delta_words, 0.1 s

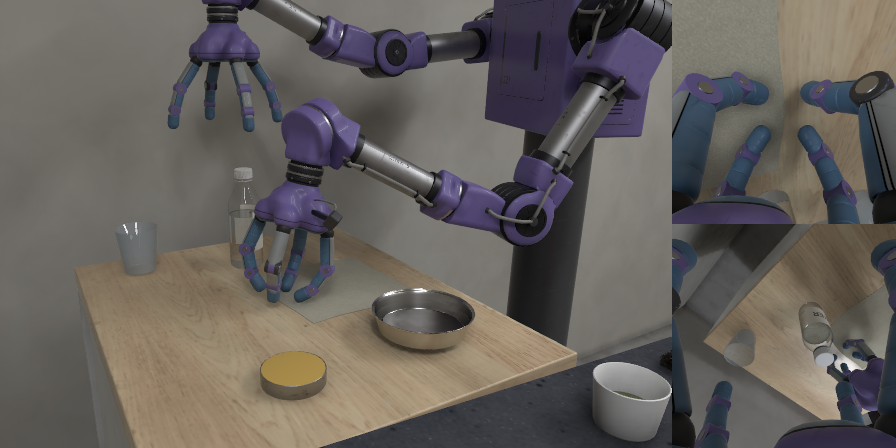R -219 126 1155, 0 100 0, 51 0 -86, 195, tips 0 -110 179, 109 0 179, 0 109 179, -109 0 179. L -91 378 878, -21 97 -13, -20 -17 -96, 51, tips 0 36 179, 34 0 178, -1 -35 178, -36 0 179. Camera 401, 0 29 96, 100 0 0

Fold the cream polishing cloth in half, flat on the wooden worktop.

R right 0 L left 15 down 2 near 11 tipaway 0 open 1i502500501m501499500r499500500
